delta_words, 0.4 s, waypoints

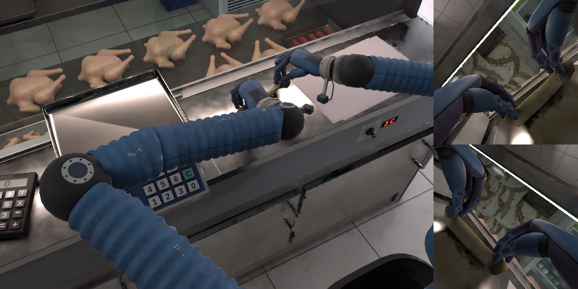R 170 822 894, -44 84 30, -65 -54 54, 1, tips 16 29 145, 25 44 144, 6 45 142, -10 42 138. L 62 822 803, -23 84 48, 44 54 -72, 2, tips 14 -29 144, 23 -46 143, 6 -47 143, -10 -42 138. Camera 898, -2 78 62, 100 2 0

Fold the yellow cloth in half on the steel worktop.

R right 37 down 31 near 41 tipnear 1 tipright 1 close 1t500517499i496489495m499496498 L right 36 down 30 near 41 tipnear 1 tipright 1 close 2t502484499i497511495m499506497r500500500
